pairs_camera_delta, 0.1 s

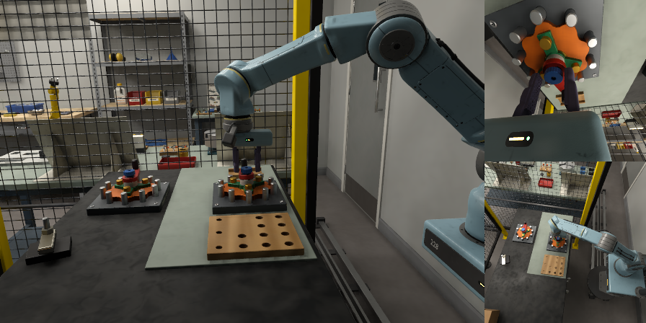R -7 13 832, 2 96 27, -100 3 -2, 38. Base. Camera 318, -3 -96 -27

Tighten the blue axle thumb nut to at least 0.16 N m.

position x=+1 y=+1 z=-5 rotation rx=-0.5 ry=-16.7 rz=-4.7 | base forward=+0 left=+0 turn_left=+0.0
